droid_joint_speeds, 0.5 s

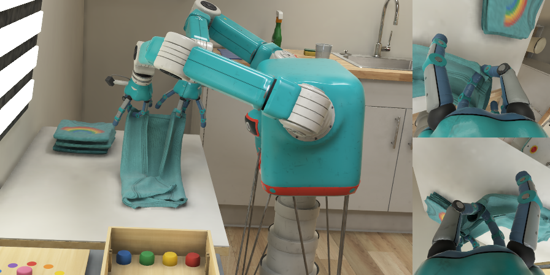R joints 113 54 -87 131 98 -89 22, 358 -170 902, 19 -24 -95, 27 95 -19, 0, tips 0 -8 120, 75 0 122, 0 5 118, -76 0 122. L joints 114 15 -90 70 -74 54 46, 500 -151 900, 21 -39 -90, 81 -44 38, 0, tips 0 8 120, 75 0 122, 0 -5 118, -77 0 121. Torso joints 310. Base. Camera 269 1579 1343, 0 -96 -28, -100 -3 8

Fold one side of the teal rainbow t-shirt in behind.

[0.07, -0.14, 0.06, -0.10, 0.14, 0.04, 0.05, 1.00, 0.000, 0.000, 0.000, 0.000, 0.000, 0.000, 0.000, 0.000, 0.000, 0.000, 0.000, 0.000, 0.02, 0.15, 0.01, 0.13, 0.06, 0.12, -0.03, 1.00, 0.000, 0.000, 0.000, 0.000, 0.000, 0.000, 0.000, 0.000, 0.000, 0.000, 0.000, 0.000, 0.000, 0.000, 0.000, 0.000]
